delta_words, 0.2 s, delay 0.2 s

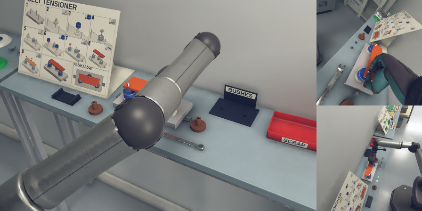R -6 683 853, 0 100 0, -83 0 56, 8, tips 17 30 106, 18 64 108, 6 43 74, -10 40 66, -22 40 59. Base. Camera 1641, -4 64 77, 100 6 0

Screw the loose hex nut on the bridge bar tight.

R right 0 tipaway 0 close 6t500504501i501495500m500500500r500500500l500500499 B500500500
